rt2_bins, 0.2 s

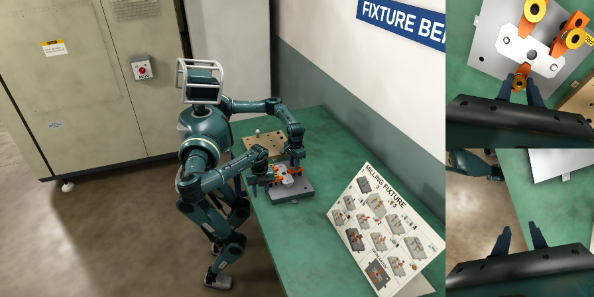R 320 -310 161, 0 0 -100, 96 28 0, 38. L 464 -47 101, -1 0 -100, -58 81 0, 27. Base. Camera 415 -1277 1085, -19 80 -57, 98 16 -11

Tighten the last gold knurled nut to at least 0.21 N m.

0 128 128 128 128 128 128 167 128 129 128 129 127 49 254 128 128 128
